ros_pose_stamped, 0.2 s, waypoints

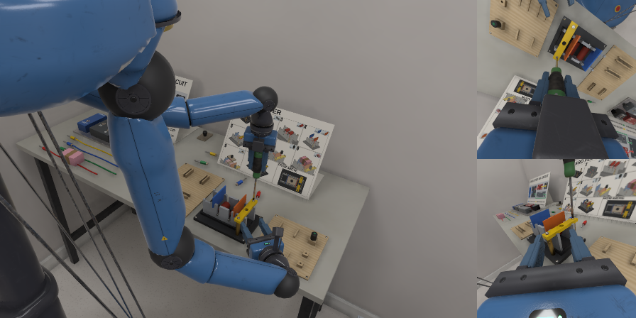R 414 -284 100, 65 76 -9, 76 -65 0, 50. L 531 -226 237, 0 0 -100, -30 96 0, 30. Base. Camera -264 -582 855, 73 39 -57, 50 -86 5
right_pose: {position: {x: 0.4140, y: -0.2837, z: 0.0995}, orientation: {x: -0.670, y: -0.307, z: -0.614, w: 0.283}}
right_gripper: {position: 0.0496}
left_pose: {position: {x: 0.5310, y: -0.2257, z: 0.2368}, orientation: {x: 0.150, y: -0.989, z: -0.001, w: 0.000}}
left_gripper: {position: 0.0302}
base: {forward: 0.0000, left: 0.0000, turn_left: 0.000}

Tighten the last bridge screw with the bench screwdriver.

right_pose: {position: {x: 0.4209, y: -0.2914, z: 0.1242}, orientation: {x: -0.662, y: -0.324, z: -0.607, w: 0.299}}
left_pose: {position: {x: 0.5303, y: -0.2256, z: 0.2454}, orientation: {x: 0.133, y: -0.991, z: -0.001, w: 0.001}}
left_gripper: {position: 0.0206}
base: {forward: 0.0002, left: -0.0001, turn_left: 0.000}
